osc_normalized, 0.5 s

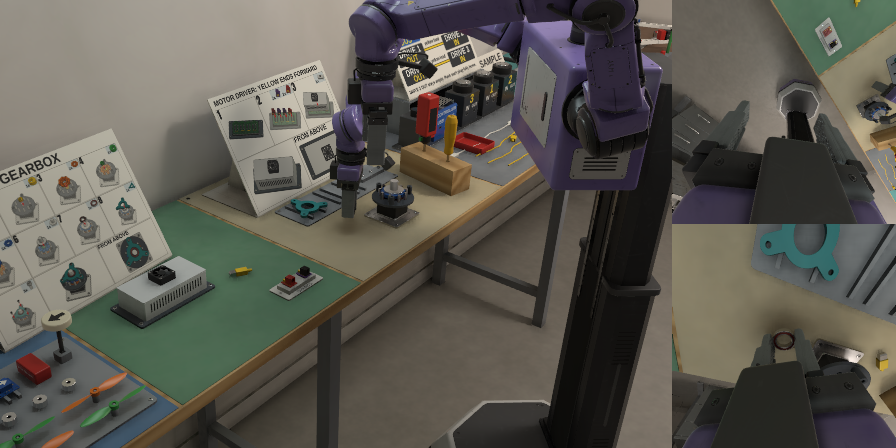R 489 -145 46, 0 0 -100, -19 -98 0, 31. L 480 251 374, 0 0 -100, 0 -100 0, 94. Base. Camera 607 1484 895, -5 -88 -48, -100 4 2

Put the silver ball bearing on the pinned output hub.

[-0.002, 0.000, 0.056, 0.000, 0.000, 0.000, 1.00, 0.000, 0.000, 0.000, 0.000, 0.000, 0.000, -1.00, 0.000, 0.000, 0.000]
